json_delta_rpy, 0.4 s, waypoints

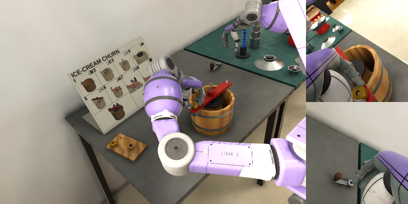R 661 -269 961, 0 0 -100, 97 -26 0, 47, tips 15 16 124, 24 77 125, 7 78 125, -10 40 66. L 519 142 942, 0 0 -100, 17 99 0, 19, tips 16 -30 124, 24 -65 125, 6 -64 124, -10 -43 56. Base. Camera -19 678 1557, 66 -44 -61, -64 -76 -14

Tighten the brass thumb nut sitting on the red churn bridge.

{"right": {"position": {"x": 0.3, "y": -0.1, "z": -0.3}, "thumb": {"thumb_x": 0.1, "thumb_y": 0.1, "thumb_z": 0.0}, "index": {"index_x": 0.0, "index_y": -0.4, "index_z": -0.1}, "middle": {"middle_x": 0.0, "middle_y": 0.1, "middle_z": 0.0}, "ring": {"ring_x": 0.0, "ring_y": 0.0, "ring_z": 0.1}}, "left": {"position": {"x": 0.1, "y": -0.3, "z": -0.1}, "rotation": {"roll": 0.3, "pitch": 0.2, "yaw": 0.1}, "grip": 0.28, "thumb": {"thumb_x": 0.5, "thumb_y": 4.4, "thumb_z": 0.3}, "index": {"index_x": 0.4, "index_y": -4.3, "index_z": 0.1}, "middle": {"middle_x": 0.0, "middle_y": -4.1, "middle_z": 0.1}, "ring": {"ring_x": 0.0, "ring_y": 0.0, "ring_z": -0.1}}, "base": {"forward": 0.2, "left": 0.0, "turn_left": 0.0}}
